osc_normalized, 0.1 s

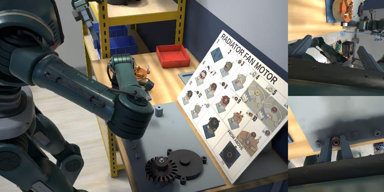R 320 -139 25, 0 0 -100, -1 -100 0, 21. L 289 247 178, 19 -79 -59, -24 -62 75, 110. Base. Camera 139 -965 711, 24 78 -57, 96 -29 1

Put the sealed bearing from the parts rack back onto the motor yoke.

[0.000, 0.000, 0.028, 0.000, 0.000, 0.000, 0.83, 0.000, 0.000, 0.000, 0.000, 0.000, 0.000, -1.00, 0.000, 0.000, 0.000]
